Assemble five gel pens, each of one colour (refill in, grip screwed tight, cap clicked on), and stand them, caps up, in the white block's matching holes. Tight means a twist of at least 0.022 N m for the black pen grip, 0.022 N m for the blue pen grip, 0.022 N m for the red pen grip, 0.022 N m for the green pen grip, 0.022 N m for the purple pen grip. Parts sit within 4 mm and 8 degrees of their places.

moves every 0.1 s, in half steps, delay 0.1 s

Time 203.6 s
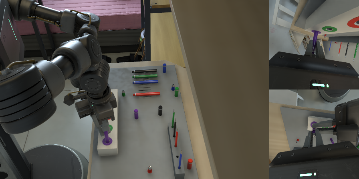C544 R470680392500600500466500594011e447591339 L470689392540549422589500546012e445661510

R500500500500396500500e498500499
R500500500500378500500
R499500502500372500500e498496499
R499500502500370500500
R500500500501370498500
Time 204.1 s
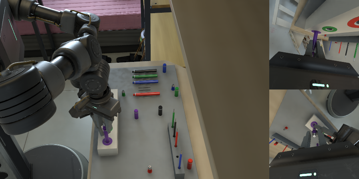C544 R470680392500600500409500542024e447591339 L470689392540549422589500546012e445661510

R500500500501368498500e497500496
R498500499501368498500
R499498502498368499500
R499498502498368499500e501498503
R500500500499370497500
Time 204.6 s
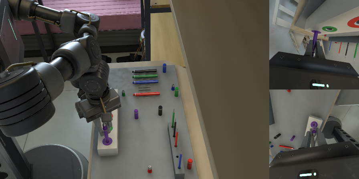C544 R470680392500600501422501438024e446592338 L470689392540549422589500546012e445661510

R500500500501368498500e496498498
R500500500500368500500
R500498500500368500500
R500500500500368500500e500500500
R500500500501370498500
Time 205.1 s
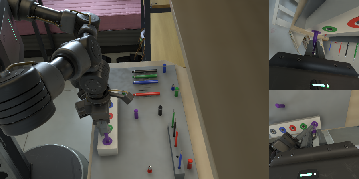C544 R470680392500600501521501402024e446592338 L470689392540549422589500546012e445661510

R500500500501368498500
R497500501501368498500e499498502
R499500502500368500500
R500498500499368497500
R500500500501376498500e499498502
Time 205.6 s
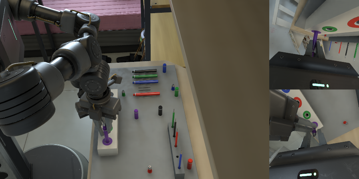C544 R470680392500600501597501475024e446591338 L470689392540549422589500546012e445661510

R500500500500400500500
R500500500500438500476
R500500500500502500500
R500500500500562500500
R500500500499604502500e500500500
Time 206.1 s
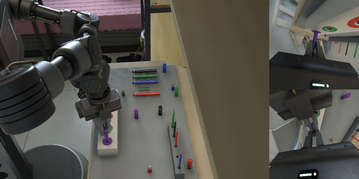C544 R470680392500600501592500539011e446591338 L470689392540549422589500546012e445661510

R500500500499622502500
R500500500500630500500e498498499
R500500500500630500500
R500500500500632500500
R500500500499630502500e499498502
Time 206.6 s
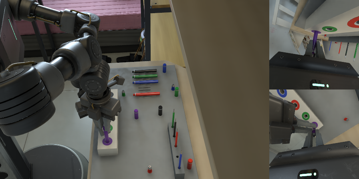C544 R470680392500600501583501444011e446592338 L470689392540549422589500546012e445661510

R500500500499630502500
R499500502499632502500
R500500500500634500500e500498500
R500500500502632501500
R500500500502630501500
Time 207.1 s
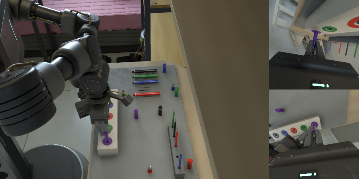C544 R470680392501600501487501401011e446592338 L470689392540549422589500546012e445661510

R500500500501632503500e501498503
R500500500499632502500
R500500500499632502500
R500500500500630500500e499498502
R500500500500630500500
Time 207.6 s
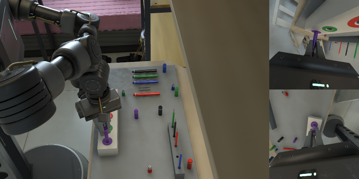C544 R470681392500600500406501467011e447592338 L470689392540549422589500546012e445661510

R498500499500632500500
R500500500502632501500e500500500
R500500500502630501500
R500500500501626503500
R497500501499610502500
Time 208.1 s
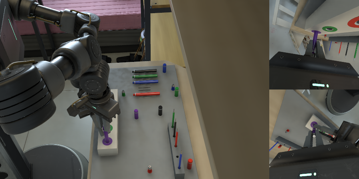C544 R470681392500600500428500569011e447591339 L470689392540549422589500545012e445661510

R500500500500588500500e497498501
R499500502500554500500
R498500499502526501500
hold
hold
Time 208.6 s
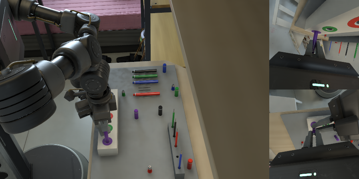C544 R470681392500600500483500599011e447591339 L470689392540548422589499545012e445661510

hold
R499500502500496500514
R499500502500486500513
R499500502500460500500
R500500500500430500500
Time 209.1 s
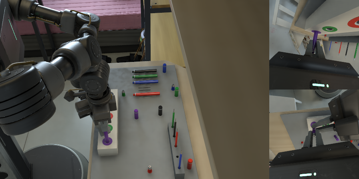C544 R470681392500600501480500598018e446591339 L470689392540549422589500545012e445661510

R500498500498400499500e501496503
R500498500498382499500
R499498502500374500500e499494502
R500500500500370500500
R502500501501368498500
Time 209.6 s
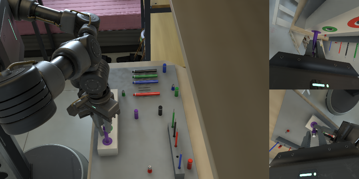C544 R470680392500600500415500553024e447591339 L470689392540548422589500546012e445661510

R500500500501368498500e498500499
R500500500501368498500
R499500502499366497500
R499500502499368497500e499498502
R500500500498370499500
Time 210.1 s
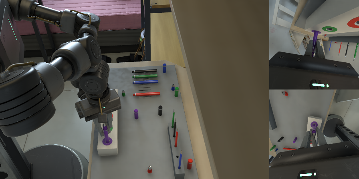C544 R470681392501600501415501447024e446592338 L470689392540549422589500546012e445661510

R500498500500368500500
R500500500500368500500e500500500
R500500500501370498500
R500500500501370498500
R499500502501370498500e499500502
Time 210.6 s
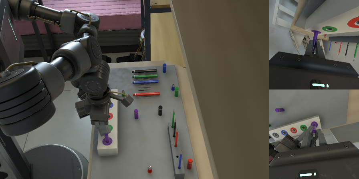C544 R470681392500600501510501400024e446591338 L470689392540549422589500546012e445661510

R499500502498368499500
R500498500498368499500
R500498500500370500500e500500500
R500500500501370498500
R500500500501372498500e499496502
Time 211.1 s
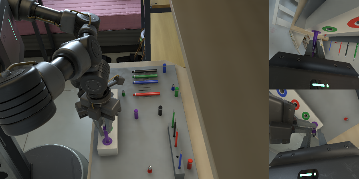C544 R470680392500600501593501464024e446592338 L470689392540548422589500546012e445661510

R499500502500394500500
R499500502500430500476
R499500502500494500500
R500500500500556500500
R500500500500600500500e498498499
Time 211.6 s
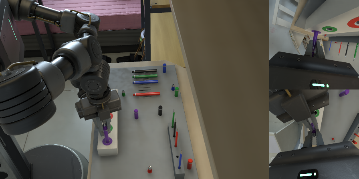C544 R470681392500600501595500532011e447592338 L470689392540548422589500546012e445661510

R500500500500622500500
R500500500499630502500
R500500500499630502500e500500500
R500500500500632500500
R498500499500634500500e497496501
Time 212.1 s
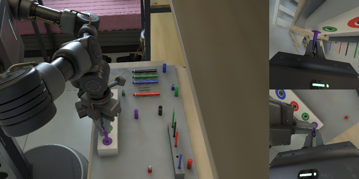C544 R470681392500600501580501440011e447592338 L470689392540549422589500546012e445661510

R498500499502632501500
R498500499501632503500
R500500500501632503500e501498503
R499500502499632502500
R499500502499630502500
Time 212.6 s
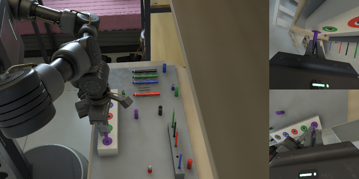C544 R470681392501600501481501402011e446592338 L470689392540549422589499545012e445661510

R499500502499630502500e501498503
R500500500502630501500
R499500502502630501500e498496504
R499500502500632500500
R499500502499634502500
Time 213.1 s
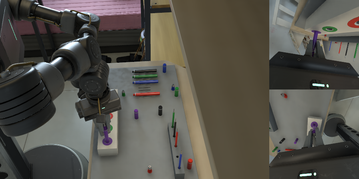C544 R470681392501600501404501472011e446592338 L470689392540549422589500546012e445661510

R499500502501632503500e500500500
R500500500502630501500
R500500500502630501500
R500500500500624500500e500500500
R500500500500594500500
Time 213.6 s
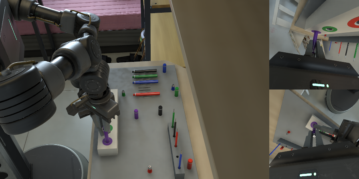C544 R470681392500600500432500574011e447592339 L470689392540549422589500546012e445661510

R499500502500554500514
R500500500500490500513
R500500500500434500500
R500500500500394500500e498498499
R500500500500378500500
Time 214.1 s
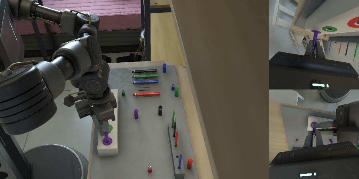C544 R470681392500600500452500588011e447592339 L470689392540549422589500546012e445661510

R499500502500368500500
R499498502500370500500e500498500
R500498500501368498500
R500498500501368498500e496496498
R500500500501368498500
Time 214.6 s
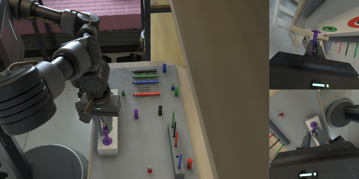C544 R470681392500600501400500500024e446591338 L470689392540549422589500546012e445661510

R500500500499370497500
R500500500499370497500e501502503
R499500502498368499500
R499500502500368500500e499496502
R499500502500368500500
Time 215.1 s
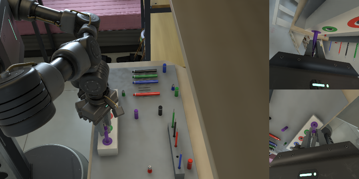C544 R470681392501600501455501411024e446592338 L470689392540549422589500546012e445661510

R500500500501368498500
R500500500501370498500e498498499
R500500500501368498500
R500498500499368497500
R500498500498368499500e503500504
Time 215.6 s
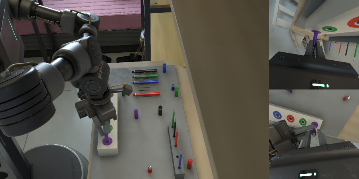C544 R470681392500600501560501420024e446592338 L470689392540549422589500546012e445661510

R500500500500370500500
R499500502500368500500e499496502
R497500501501370498500
R498500499501380498500
R500500500500394500476e501498503
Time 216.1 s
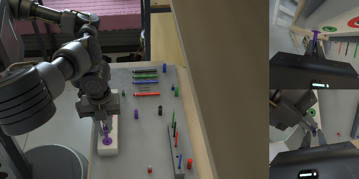C544 R470681392500600501598500518024e446592338 L470689392540549422589500546012e445661510

R500500500500426500500
R502498501498458499500
R500500500500482500500
R500500500500494500500
hold
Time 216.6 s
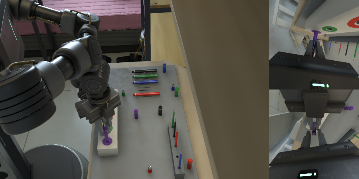C544 R470681392500600500574500568024e447591339 L470689392540549422589500546012e445661510

hold
hold
hold
hold
R499500502500516500500
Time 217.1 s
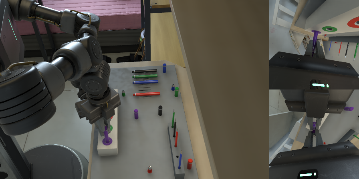C544 R470681392500600501573500568011e446592338 L470689392540549422589500546012e445661510

R499500502500538500500
R499500502500572500500
R499500502500600500500e498498499
R499500502502620501500
R499500502502628501500e496496498
